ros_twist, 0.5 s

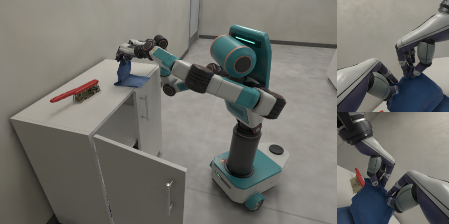R 554 -472 935, 74 -6 -67, 67 -5 74, 0, tips 15 39 122, 22 54 121, 4 51 120, -12 48 119, -28 50 106. L 593 -433 938, 35 -54 -76, -42 64 -64, 0, tips 15 -38 123, 21 -54 121, 5 -51 120, -13 -48 119, -28 -55 107. Camera 910 729 1350, -39 -75 -54, -89 46 0

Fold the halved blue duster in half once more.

right_twist: {linear: {x: 0.016, y: -0.007, z: 0.031}, angular: {x: 0.00, y: -0.04, z: -0.10}}
right_gripper: {position: 0.000}
right_thumb: {thumb_x: 0.000, thumb_y: 0.000, thumb_z: 0.000}
right_index: {index_x: 0.000, index_y: 0.000, index_z: 0.000}
right_middle: {middle_x: 0.000, middle_y: 0.000, middle_z: 0.000}
right_ring: {ring_x: 0.000, ring_y: 0.000, ring_z: 0.000}
right_little: {little_x: 0.000, little_y: 0.000, little_z: 0.000}
left_twist: {linear: {x: 0.016, y: -0.007, z: 0.031}, angular: {x: -0.17, y: -0.11, z: -0.12}}
left_gripper: {position: 0.000}
left_thumb: {thumb_x: 0.000, thumb_y: 0.000, thumb_z: 0.000}
left_index: {index_x: 0.000, index_y: 0.000, index_z: 0.000}
left_middle: {middle_x: 0.000, middle_y: 0.000, middle_z: 0.000}
left_ring: {ring_x: 0.000, ring_y: 0.000, ring_z: 0.000}
left_little: {little_x: 0.000, little_y: 0.000, little_z: 0.000}
